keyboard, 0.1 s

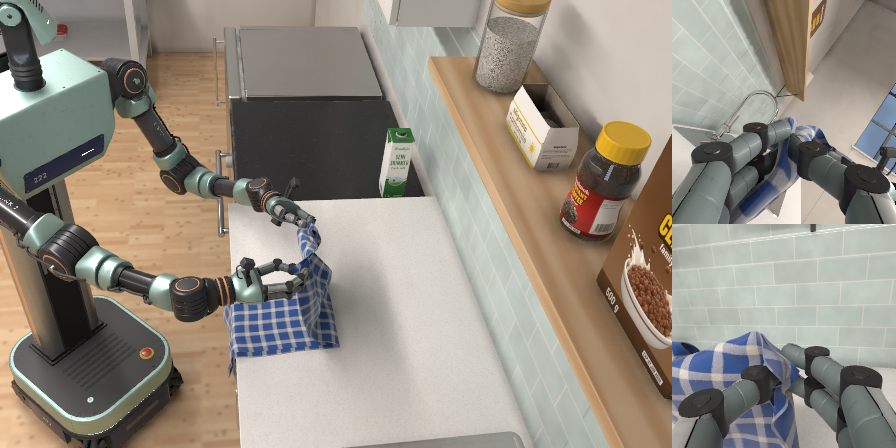R 16 1039 954, 93 0 37, 37 0 -93, 0, tips 0 -7 146, 12 6 148, -12 5 147. L 22 1062 1132, 49 -34 -80, -80 -55 -25, 0, tips 0 7 146, 12 -3 148, -12 -4 146. Camera 2194, 6 68 73, 100 -9 0

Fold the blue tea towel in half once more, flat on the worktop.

R> a3 f2 s1 q1 L> a5 f2 s1
